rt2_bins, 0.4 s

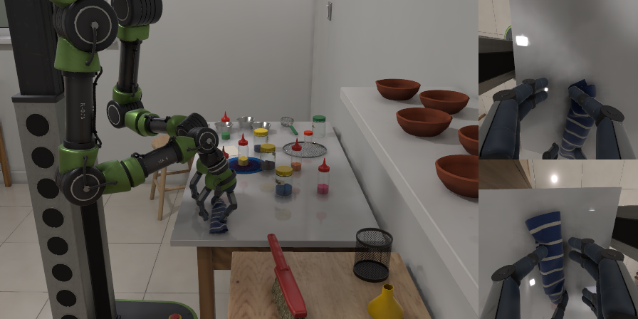R 334 -52 31, -19 -2 -98, -98 -8 19, 31, tips 0 -25 146, 12 23 147, -12 23 147. L 293 81 23, -16 -1 -99, 98 8 -16, 31, tips 0 25 146, 12 -23 147, -12 -24 147. Base. Camera 507 -1347 728, -7 93 -37, 100 7 -1

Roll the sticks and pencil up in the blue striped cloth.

0 128 128 128 128 128 128 192 128 128 128 128 128 128 128 128 128 128 128 128 128 128 128 190 128 128 128 128 128 128 128 128 128 128 128 128
